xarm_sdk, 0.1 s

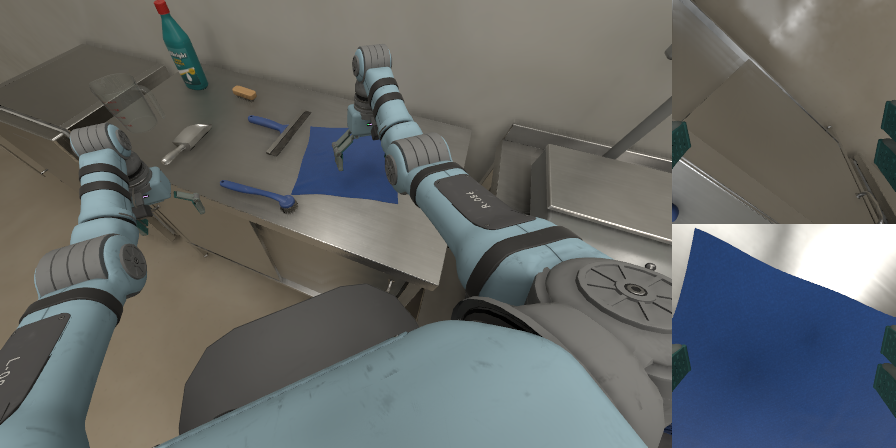R 519 -280 88, -13 4 -99, 15 99 2, 120. L 552 212 46, 0 0 -100, 0 100 0, 120. Camera 85 -26 571, 50 -20 -85, -37 -93 0
right.set_servo_cartesian([519.2, -279.8, 87.9, 178.8, -7.8, 171.6])
right.set_gripper_position(848)
left.set_servo_cartesian([552.3, 212.0, 45.9, -180.0, 0.0, 180.0])
left.set_gripper_position(850)

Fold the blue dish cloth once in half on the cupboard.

right.set_servo_cartesian([517.3, -280.0, 69.6, 178.8, -1.2, 171.0])
right.set_gripper_position(566)
left.set_servo_cartesian([552.1, 211.6, 46.1, -180.0, 0.0, 180.0])
